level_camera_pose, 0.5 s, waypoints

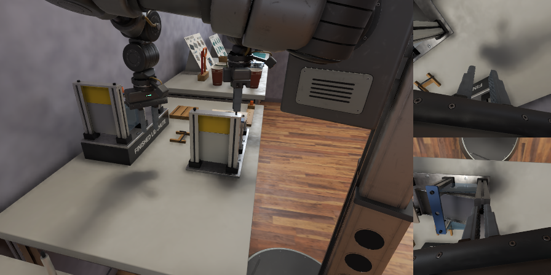R 91 258 681, 0 100 0, 3 0 -100, 9. L -172 319 666, 0 100 0, -86 0 -52, 26. Base. Camera 1301, 0 47 88, 100 -1 0
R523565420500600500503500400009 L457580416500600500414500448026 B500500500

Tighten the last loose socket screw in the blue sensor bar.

R523566420500600500503500400000
